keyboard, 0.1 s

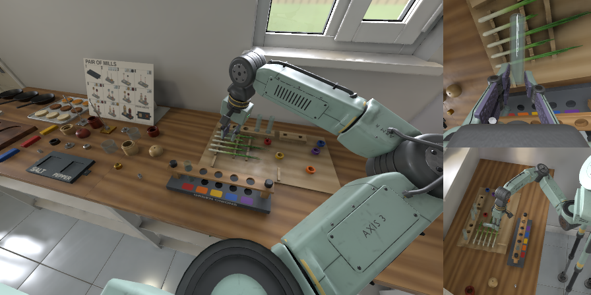R 29 365 434, -14 98 17, 84 20 -50, 24. Base. Camera 499, 0 71 71, 100 0 0

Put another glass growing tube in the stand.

> a11 r9 s10 k3 e5 j6 x5
